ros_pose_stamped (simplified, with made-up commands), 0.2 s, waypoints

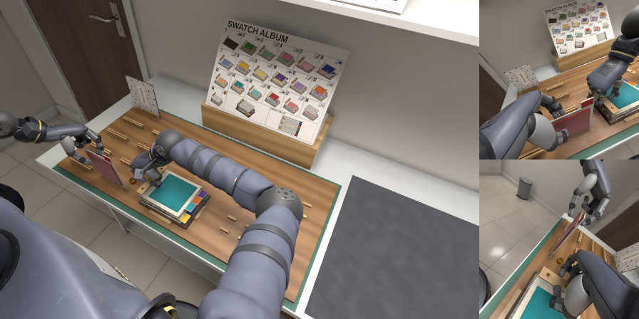R 389 212 70, -7 -3 -100, -2 100 -3, 9, tips 18 29 107, 18 62 108, 6 45 62, -11 42 56, -22 42 51. L 348 364 148, 4 -38 -93, -100 0 -4, 26, tips 15 -27 124, 24 -67 126, 7 -67 125, -10 -40 66, -21 -39 60. Base. Camera 92 -241 748, 58 29 -76, 48 -87 3
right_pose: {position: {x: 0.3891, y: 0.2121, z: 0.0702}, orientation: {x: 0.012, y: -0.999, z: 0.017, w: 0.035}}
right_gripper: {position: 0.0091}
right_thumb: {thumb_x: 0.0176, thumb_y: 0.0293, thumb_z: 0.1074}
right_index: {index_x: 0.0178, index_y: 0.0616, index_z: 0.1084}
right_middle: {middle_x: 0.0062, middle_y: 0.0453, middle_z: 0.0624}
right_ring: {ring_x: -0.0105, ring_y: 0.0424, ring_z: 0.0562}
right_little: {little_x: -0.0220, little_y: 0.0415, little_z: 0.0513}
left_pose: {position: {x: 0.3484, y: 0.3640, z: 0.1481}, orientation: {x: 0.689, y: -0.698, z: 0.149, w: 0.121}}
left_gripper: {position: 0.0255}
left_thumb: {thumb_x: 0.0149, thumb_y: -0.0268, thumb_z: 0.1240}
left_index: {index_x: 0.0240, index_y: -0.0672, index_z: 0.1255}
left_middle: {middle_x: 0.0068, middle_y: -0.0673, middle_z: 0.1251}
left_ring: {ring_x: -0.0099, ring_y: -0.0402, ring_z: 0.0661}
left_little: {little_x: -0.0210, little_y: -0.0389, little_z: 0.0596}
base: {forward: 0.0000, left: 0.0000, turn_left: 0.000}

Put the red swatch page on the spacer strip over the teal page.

right_pose: {position: {x: 0.3893, y: 0.2115, z: 0.0681}, orientation: {x: 0.012, y: -0.999, z: 0.016, w: 0.035}}
right_gripper: {position: 0.0000}
right_thumb: {thumb_x: 0.0178, thumb_y: 0.0353, thumb_z: 0.1041}
right_index: {index_x: 0.0191, index_y: 0.0528, index_z: 0.1042}
right_middle: {middle_x: 0.0063, middle_y: 0.0454, middle_z: 0.0623}
right_ring: {ring_x: -0.0108, ring_y: 0.0426, ring_z: 0.0559}
right_little: {little_x: -0.0212, little_y: 0.0406, little_z: 0.0520}
left_pose: {position: {x: 0.3486, y: 0.3642, z: 0.1479}, orientation: {x: 0.690, y: -0.698, z: 0.149, w: 0.121}}
left_gripper: {position: 0.0256}
left_thumb: {thumb_x: 0.0150, thumb_y: -0.0267, thumb_z: 0.1240}
left_index: {index_x: 0.0239, index_y: -0.0673, index_z: 0.1255}
left_ring: {ring_x: -0.0100, ring_y: -0.0404, ring_z: 0.0657}
left_little: {little_x: -0.0207, little_y: -0.0388, little_z: 0.0595}
